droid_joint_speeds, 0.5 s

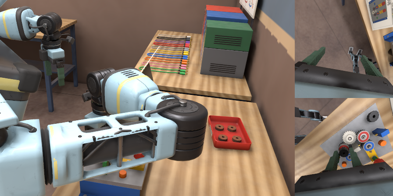R joints 110 17 -94 110 86 -86 -17, 393 -16 132, 0 0 -100, 94 33 0, 34. L joints 115 75 -86 118 -86 95 -137, 411 381 209, 0 0 -100, 0 -100 0, 110. Torso joints 443. Base. Camera 29 -636 654, 58 68 -45, 78 -62 6

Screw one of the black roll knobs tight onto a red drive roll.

[0.03, 0.00, -0.04, 0.00, 0.02, 0.04, -1.95, 0.69, -0.01, 0.00, 0.00, 0.00, 0.00, -0.01, 0.00, 0.00, 0.002, 0.000, 0.000, 0.000]
